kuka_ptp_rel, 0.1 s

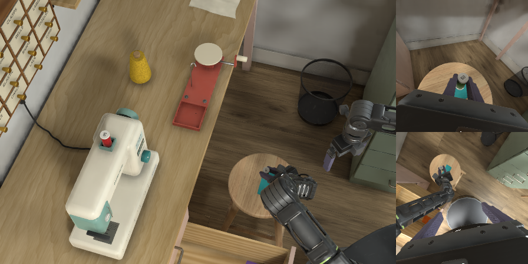R joints -47 12 -10 100 -14 81 42, 391 -17 940, 0 0 -100, 0 -100 0, 110. L joints 6 66 17 109 -145 57 136, 614 90 555, 73 11 -67, 15 -99 0, 26. Torso joints 375. Camera -106 743 2458, 46 -23 -86, -48 -88 -2

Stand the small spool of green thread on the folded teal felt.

L: PTP_REL {A1 -0.01, A2 0.59, A3 -0.13, A4 -0.37, A5 -0.54, A6 -0.06, A7 0.06}
L: GRIP(20.5)
